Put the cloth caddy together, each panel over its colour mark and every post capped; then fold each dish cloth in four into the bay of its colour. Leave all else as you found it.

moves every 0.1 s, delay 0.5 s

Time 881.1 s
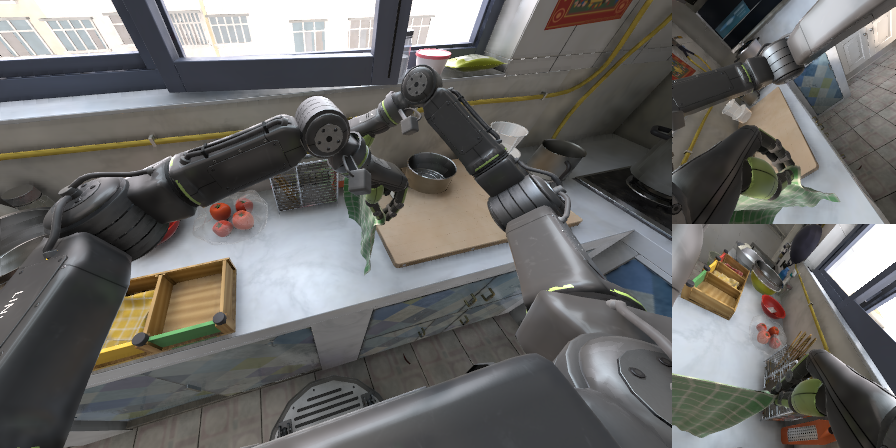C549 R510586375489599513401488509000t514542626i525547625m507549626r490543556l478542551e582571316 L522585327506600501405506470000t515458623i523445625m507446625r490457556l478458551e428555293 E485548

R500499498509497503500
R499500498509496503500 L499499498501500498500
R500500498509496503500
R500499497509497503500e510505493 L499499499500500498500
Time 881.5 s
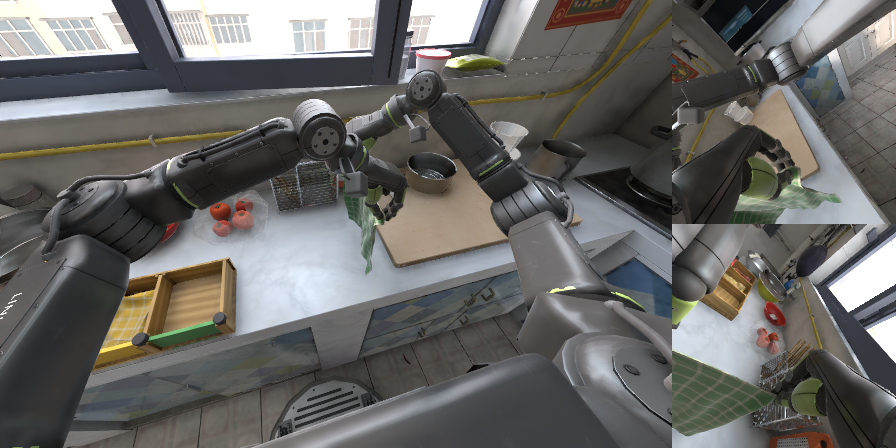C548 R510586374483596523401483499000t514542626i525547625m507550626r490543556l478542551e585574314 L522586327509600502405509470000t515458623i523445625m507446625r490457556l478458551e426557292 E485548

R500499497508497503500 L499499499
R500499497506497502500 L499500498500500499500
R499499498504498502500 L499499498501500499500
R499499499503499501500
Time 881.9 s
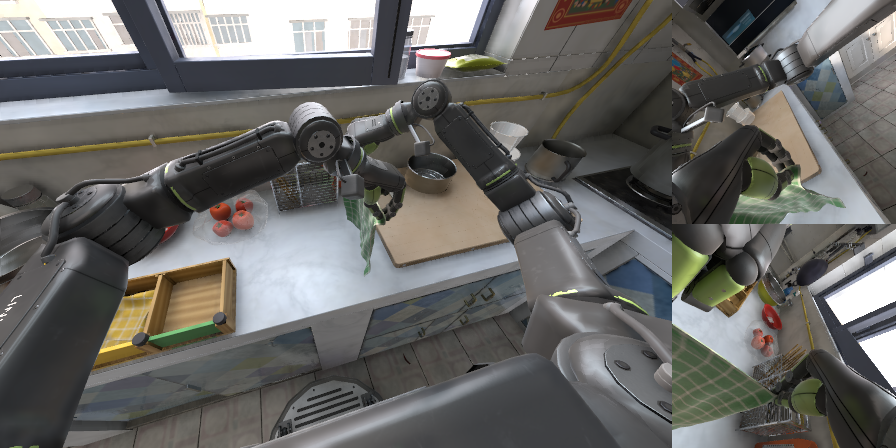C548 R510586375478591534403479491000t514542626i524547625m507550626r490543556l478542551e588577311 L522586327511599503405512471000t515458623i523446625m507446625r490457556l478458551e425558292 E485548

L499499499
hold
hold
hold
